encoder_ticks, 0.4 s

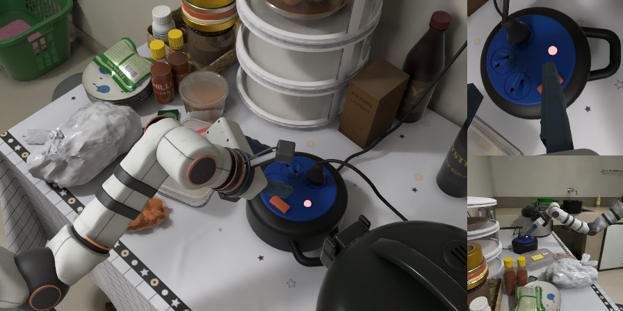R joints 34 23 86 5 -78 -159, 589 -406 140, 63 -30 -71, -43 -90 0, 74. Torso joints 655. Camera 193 -676 852, 44 42 -80, 69 -72 0
2433,2309,3027,2107,1155,238,74,655

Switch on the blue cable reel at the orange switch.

2459,2330,3139,2128,1017,243,96,655
